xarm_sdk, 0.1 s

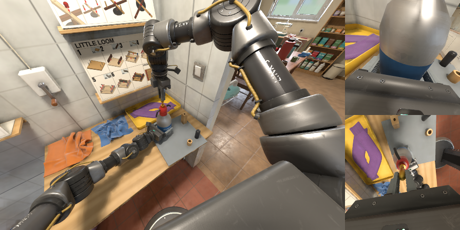R 610 -163 307, 0 0 -100, -99 -17 0, 17. L 615 -175 65, 46 -87 -17, -89 -46 0, 92. Base. Head -22 45. Camera 125 -30 669, 66 -26 -70, -37 -93 0
right.set_servo_cartesian([610.1, -163.2, 306.9, 179.9, -0.1, -80.1])
right.set_gripper_position(128)
left.set_servo_cartesian([615.2, -174.6, 64.6, 179.5, -80.4, -62.0])
left.set_gripper_position(708)
base.move(0.0, 0.0, 0.0)
head.move(-21.7, 44.7)

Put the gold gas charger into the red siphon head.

right.set_servo_cartesian([610.3, -163.7, 304.6, 179.8, -0.1, -80.2])
right.set_gripper_position(90)
left.set_servo_cartesian([616.2, -174.5, 63.5, 180.0, -80.2, -62.3])
left.set_gripper_position(618)
head.move(-21.9, 44.7)
